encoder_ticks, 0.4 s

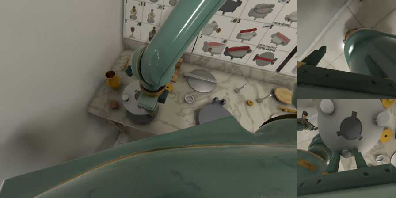R joints 129 11 -128 135 109 -55 75, 283 -71 964, 0 -1 -100, 78 -62 1, 38. L joints -14 14 -27 63 15 -45 39, 118 235 468, 0 0 -100, 0 -100 0, 110. Torso joints 336. Base. Head -15 64. Camera 126 -16 1351, 42 -11 -90, -26 -97 0
3521,2168,594,3589,3292,1420,2901,38,1891,2208,1739,2767,2223,1539,2492,110,336,0,0,2048,1878,2775

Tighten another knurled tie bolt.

3486,2194,622,3588,3291,1367,2636,38,1890,2208,1739,2767,2223,1539,2492,110,336,0,0,2048,1878,2774
